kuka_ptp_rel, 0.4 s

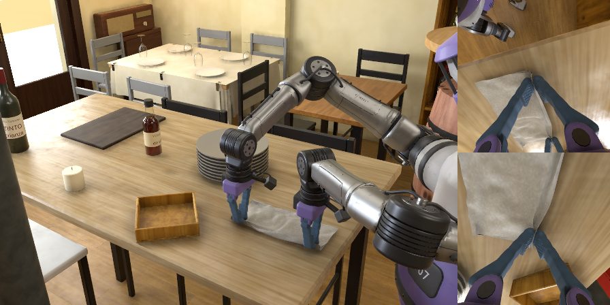R joints -54 146 46 89 122 -72 83, 538 -260 25, -1 -1 -100, 71 71 -1, 1. L joints 109 -7 -99 83 -70 82 -138, 394 -116 26, 0 0 -100, 71 70 0, 2. Torso joints 282. Camera 738 740 711, -15 -88 -44, -98 19 -3

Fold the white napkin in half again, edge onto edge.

R: PTP_REL {A1 -2.32, A2 0.21, A3 1.81, A4 -1.12, A5 -1.25, A6 -0.27, A7 0.42}
R: GRIP(5.6)
L: PTP_REL {A1 -0.71, A2 0.76, A3 -0.76, A4 0.38, A5 -0.61, A6 -0.66, A7 -0.51}
L: GRIP(0.0)
